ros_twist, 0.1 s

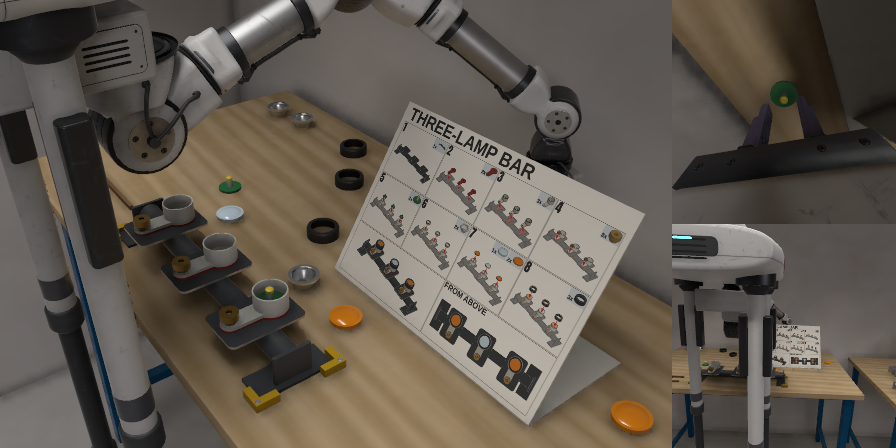R 779 -262 54, -1 -1 -100, -97 25 0, 36. Base. Camera -62 -852 711, 50 68 -54, 80 -60 -1

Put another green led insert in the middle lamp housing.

twist: {linear: {x: -0.002, y: -0.002, z: -0.074}, angular: {x: 0.00, y: 0.00, z: 0.00}}
gripper: {position: 0.036}
cmd_vel: {linear: {x: 0.000, y: 0.000}, angular: {z: 0.00}}
